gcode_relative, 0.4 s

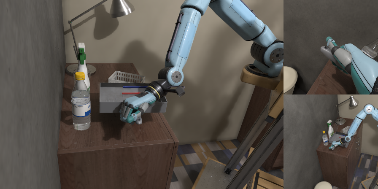R 543 594 65, -2 44 -90, 51 78 37, 0, tips 65 96 78, 22 46 81, 5 42 75, -11 38 69, -29 45 59. Camera 223 1135 532, 42 -78 -47, -86 -51 9

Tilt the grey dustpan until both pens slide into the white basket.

G91 G1 X6.5 Y-5.2 Z2.5 A0.6 B0.5 C0.0 S0.0
M100 (little) 0.0 0.0 -0.9
